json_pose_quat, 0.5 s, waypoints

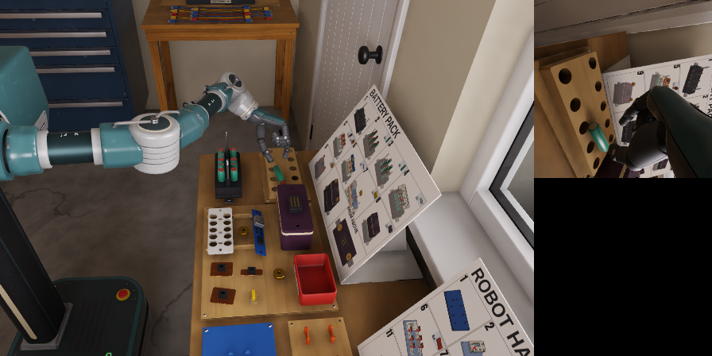R 659 131 76, 19 -62 -77, 95 31 -2, 17, tips 15 25 125, 15 69 125, 6 44 74, -10 41 66, -21 39 60. Camera 563 -749 758, 6 75 -65, 100 -6 2
{"arm": {"position": [0.659, 0.131, 0.076], "rotation": [0.272, 0.548, 0.763, -0.208], "gripper": 0.017, "thumb": [0.015, 0.025, 0.125], "index": [0.015, 0.069, 0.125], "middle": [0.006, 0.044, 0.074], "ring": [-0.010, 0.041, 0.066], "little": [-0.021, 0.039, 0.060]}}

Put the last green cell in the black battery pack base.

{"arm": {"position": [0.659, 0.131, 0.033], "rotation": [0.295, 0.577, 0.722, -0.242], "middle": [0.006, 0.043, 0.075], "ring": [-0.010, 0.041, 0.067]}}
